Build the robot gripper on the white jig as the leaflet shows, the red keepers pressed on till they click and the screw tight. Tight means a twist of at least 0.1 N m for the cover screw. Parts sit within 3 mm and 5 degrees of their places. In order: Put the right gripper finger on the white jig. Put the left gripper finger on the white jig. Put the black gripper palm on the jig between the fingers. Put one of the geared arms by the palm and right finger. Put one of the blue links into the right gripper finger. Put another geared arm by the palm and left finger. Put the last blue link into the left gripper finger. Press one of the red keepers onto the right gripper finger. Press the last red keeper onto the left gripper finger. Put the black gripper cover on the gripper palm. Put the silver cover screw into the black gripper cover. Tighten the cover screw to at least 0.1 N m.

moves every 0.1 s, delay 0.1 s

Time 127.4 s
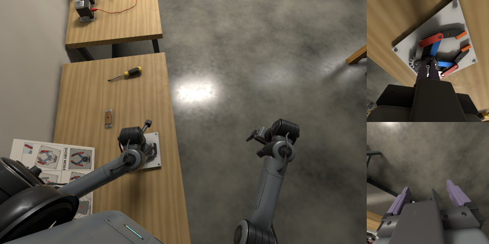C570 R588694292500600501584500446094e551643209 L456698289499600500419500559010e396642235

L500501500500525500500e502500494
L500501500500549500500
L500501500500557500500
L500501499500558500500
L500501499500559500500
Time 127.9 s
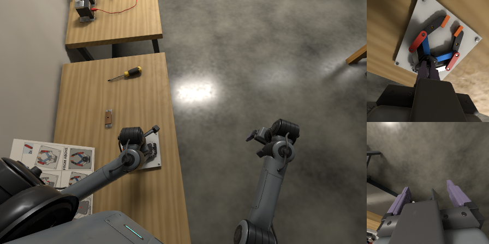C570 R588694292500600501584500446094e551643209 L456698289499600500464500593010e397642230

L500501499500559500500
L500501499500559500500
L500501499500558500500
L500501499500558500500
L500501499500558500500
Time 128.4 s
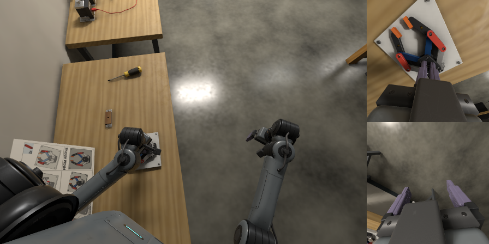C570 R588694292500600501584501446094e551643209 L456698289499600501567500574010e402641221

L499501499500558500500
L499501499500558500500
L499501499500558500500
L499501499500558500500
L499501500500558500500
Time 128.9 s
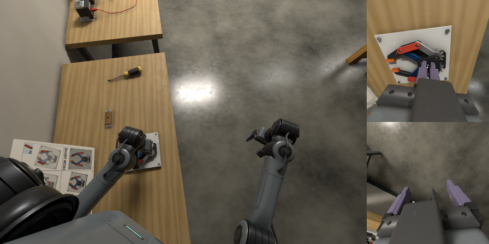C570 R588694292500600501584500446094e551643209 L456698288501600501596500473010e408640212

L499501500500558501500
L499501500500558501500
L500501500500557500500
L500501500500557500500
L500501500500558500500
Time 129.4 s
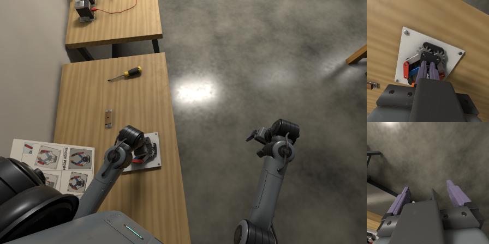C570 R588694292500600501584500446094e551643209 L456698288501600500520500402010e416640207

L500501500500558500500
L500501500500558500500
L500501500500557500500e510501500
L500500500500553500515
L500500500500533500507e500500501
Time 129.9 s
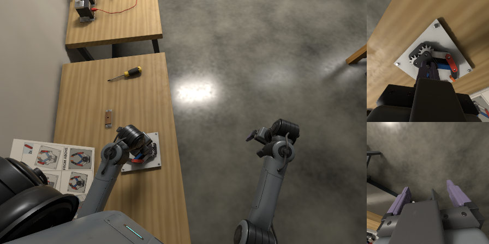C570 R588694292500600501584500446094e551643209 L456698288501600499422500438010e424641205

L500500500500512500500
L499500500
hold
hold
hold
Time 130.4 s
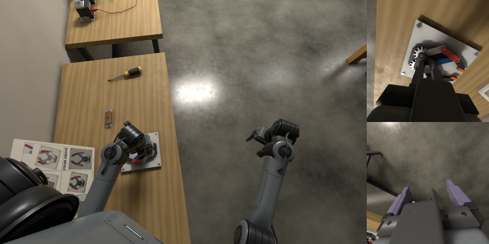C570 R588694292500600501584500446094e551643209 L456699288501600499407500464017e424641205

hold
L501500500500477500500
L501499500500454500500
L500499500500446500500
L500500500500445500500
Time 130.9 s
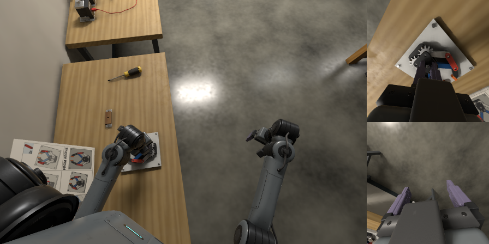C570 R588694292500600501584500446094e551643209 L456698288501600499431500427017e422641206

L500500500500446501500
L500500500500446500500
L500500500500446500500
L500500500500446500500
L500500501500446500500
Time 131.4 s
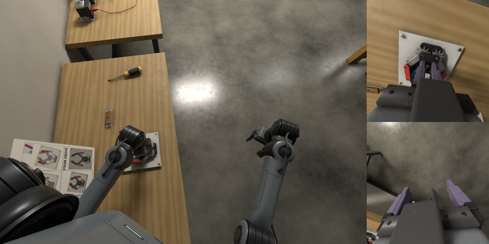C570 R588694292500600501584500446094e551643209 L456698288501600500528500404017e413640209

L500500500500445500500
L500500499500446500500
L500500500500446500500
L500500500500446500500
L500499500500446499500
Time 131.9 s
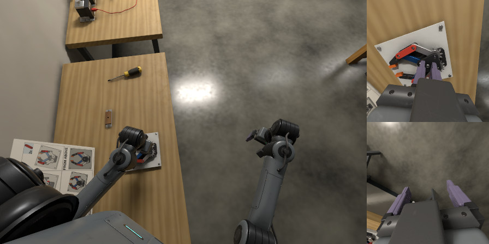C570 R588694292500600501584500446094e551643209 L456698289500600501597500476017e406641214

L500500500500446499500
L500500500499446500500
L500500500499446500500
L500500501500445500500
L500501500500446500500
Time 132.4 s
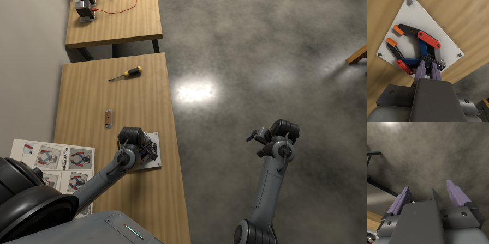C570 R588694292500600501584500446094e551643209 L456698289500600501570500571017e402641221

L500500500500446500500
L501500500500446500500
L500500500500446500500
L500500500500446500500
L500500500499449500483
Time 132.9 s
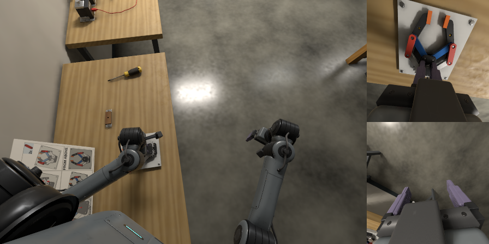C570 R588694292500600501584500446094e551643209 L456698289499600500475499597017e398642230

L500500500499469500500
L500500500500490500500
hold
L500500500500500500500
hold
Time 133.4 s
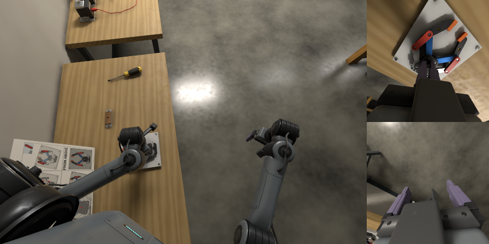C570 R588694292500600501584500446094e551643209 L456698289499600500440500580009e396642234

hold
hold
L500500500500524500500
L500500500500549500500
L500500499500557500500
L500500499500557500500
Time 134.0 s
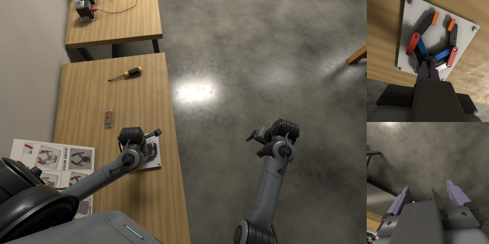C570 R588694292500600501584500446094e551643209 L456698289499600500483500599009e397642231

L500500500500558500500
L500500500500558500500
L500500500500558500500
L500500500500557500500
L500500499500557500500
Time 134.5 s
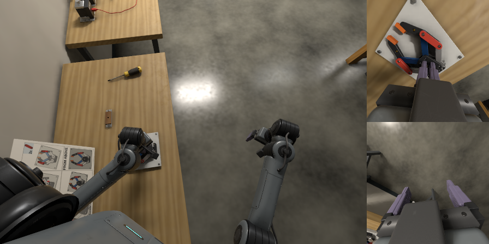C570 R588694292500600501584500446094e551643209 L456698289500600501580500560009e401641221

L500500499500558500500
L500500499500558500500
L499500500500557500500
L499500500500557500500
L499500500500558500500
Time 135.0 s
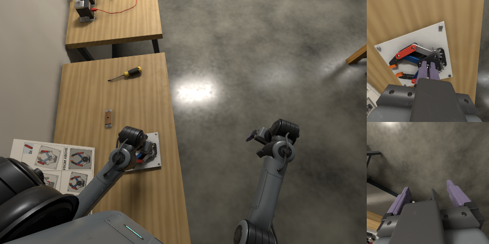C570 R588694292500600501584500446094e551643209 L456698288501600501590500456009e407641213

L500500500500558500500
L500500500500557500500
L499500500500557500500
L499500500500557500500e510500495
L500500500500557500500
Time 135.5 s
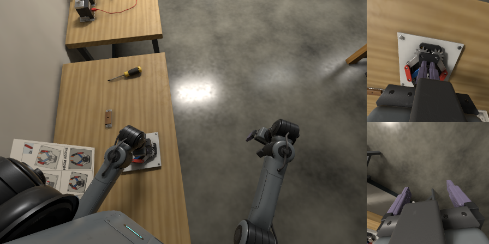C570 R588694292500600501584500446094e551643209 L456698288501600500501500400009e415640208

L500500500500558500500
L500500500500558500500
L500500500500557500500
L500500500500557500500
L500500500500554500514e505501499
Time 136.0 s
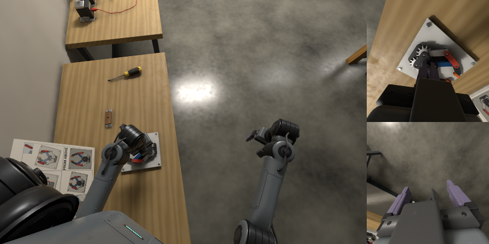C570 R588694292500600501584500446094e551643209 L456698288500600499411500454009e423641206

L500500500500533500508
L500500500500511500500
hold
hold
hold
hold
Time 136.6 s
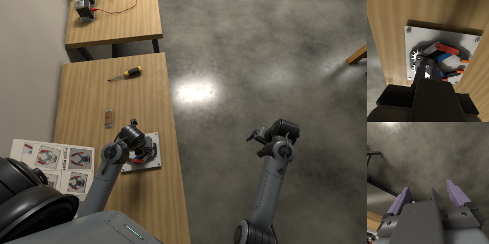C570 R587694292500600501585500447094e550643210 L454698288500600499400500492017e423641205

hold
L500500500500478500500
L500499500500455500500
L500499500500447500500
L500500500500447500500
L500500500500447500500
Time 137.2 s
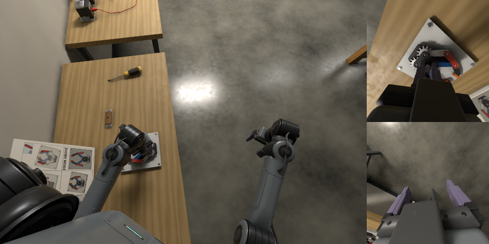C570 R587694292500600501585500447094e550643210 L454698288501600499419500442017e420640205

L500500500500446500500
L500500500500446500500
L500500500500447500500
L500500500500447500500
L500500500500447500500
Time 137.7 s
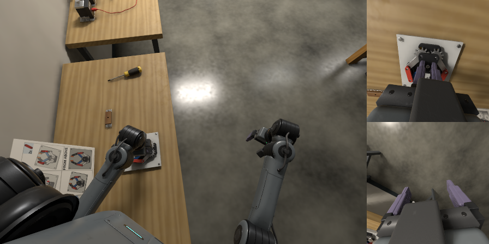C570 R587694292500600501585500447094e550643210 L455698288501600500517500402017e412640208

L500500500499447500500e485501513
L500500500499446500500
L500500501500446500500
L500500500500447500500
L500500500500447500500
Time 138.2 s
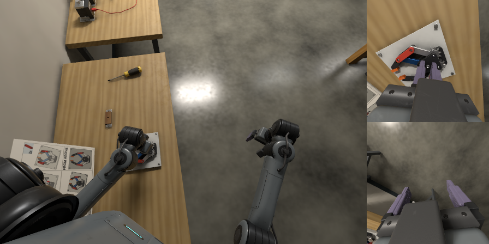C570 R588694292500600501584500446094e551643209 L456698289501600501593500463017e406641215

L500500500500447500500
L500500500500447500500
L500500500499447500500
L500500500499447500500
L500500500500446500500
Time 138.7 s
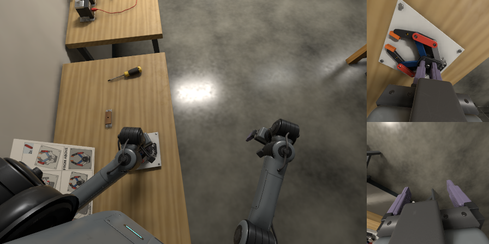C570 R588694292500600501584500446094e551643209 L456698289500600501580500560017e401641223

L500500500500446500500
L500500500500447500500
L501499500500447500500
L500500500500450500500
L500500500500469500500
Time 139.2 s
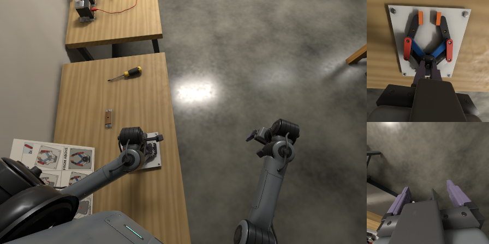C570 R588694292500600501584500446094e551643209 L456698289499600500492500600017e397642232

L500500500
hold
hold
L500501500500500500483
L500501499
hold
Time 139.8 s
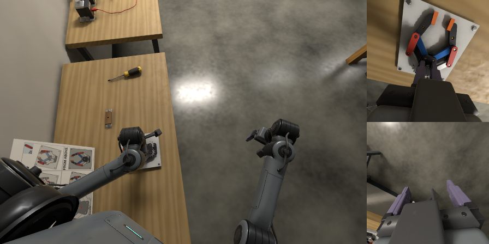C570 R588694292500600501584500446094e551643209 L456698289499600500474500597017e396642234

L499500500
hold
hold
hold
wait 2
L500500500500524500500
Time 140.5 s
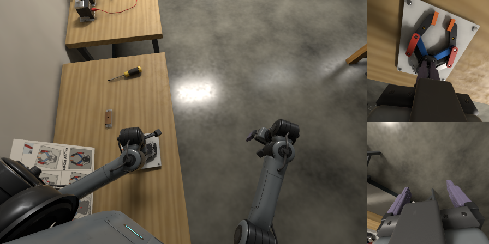C570 R588694292500600501584500446094e551643209 L456698289499600500474500597009e396642233

L500501500500547500500
L500501500500555500500
L500501499500556500500
L500501499500556500500
L500501499500556500500
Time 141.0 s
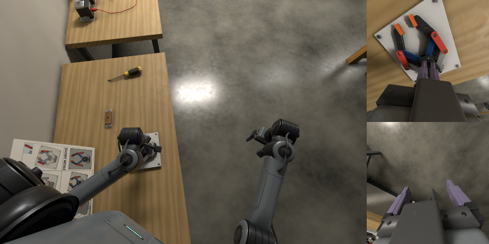C570 R588694292500600501584500446094e551643209 L456698289500600501558499581009e399642226

L500501499500556500500
L500501499500556500500
L500501499500556500500
L500501499500556500500e507499490
L500501499500555500500
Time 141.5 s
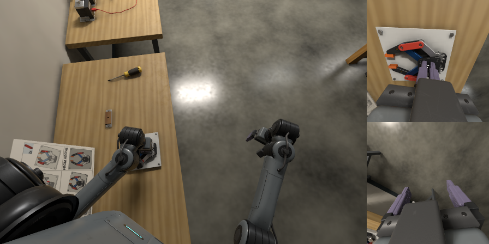C570 R588694292500600501584500446094e551643209 L456698289501600501599499488009e404641217

L500501499500555500500
L500501499500556500500
L500501499500556500500
L500501499500556500500
L500501499500556500500
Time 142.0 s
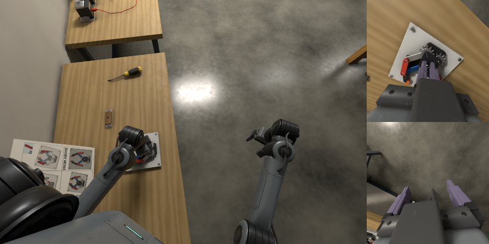C570 R588694292500600501584500446094e551643209 L456699288501600500539500408009e410641211

L500501499500557500500
L500501499500557500500
L501501499500556500500
L500501499500556500500
L500501499500556500500
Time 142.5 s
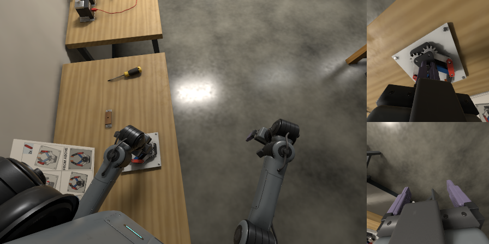C570 R588694292500600501584500446094e551643209 L456699288501600499438500422010e417640207

L500501499500556500500
L499501499500556500500
L499501499500552500515e508501499
L499501500500533500500
L500501501500512500500
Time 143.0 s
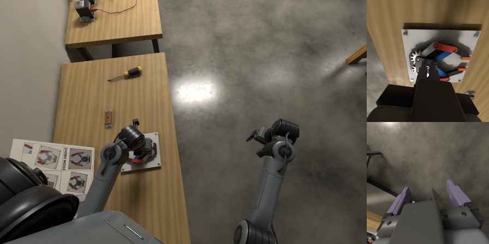C570 R587694292500600501585500447094e550643210 L454698288500600499400500508009e423640204

hold
hold
hold
L500500500
L500499500500498500500
L500495500500490500500
